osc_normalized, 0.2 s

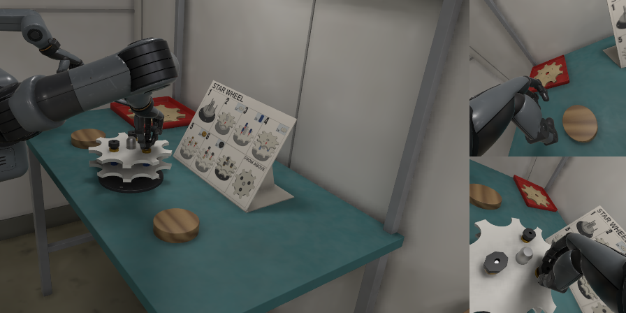R 492 -65 997, -1 -1 -100, 87 48 -1, 24, tips 17 25 124, 25 65 124, 6 66 124, -14 43 56. L 465 340 1068, 4 -13 -99, -97 -25 -1, 21, tips 17 -21 107, 26 -72 109, 6 -44 75, -13 -41 66. Base. Camera -216 -1130 1539, 65 64 -41, 72 -68 9

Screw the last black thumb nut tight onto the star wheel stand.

[0.006, 0.000, 0.000, 0.003, 0.004, -0.530, 0.81, 0.000, 0.000, 0.000, 0.000, 0.000, 0.000, 0.000, 0.000, 0.000, 0.000, 0.000, 0.000, 0.000, 0.000, 0.000, 0.000, 0.000, 0.000, 0.56, 0.000, 0.000, 0.000, 0.000, 0.000, 0.000, 0.000, 0.000, 0.000, 0.000, 0.000, 0.000, 0.000, 0.000, 0.000]
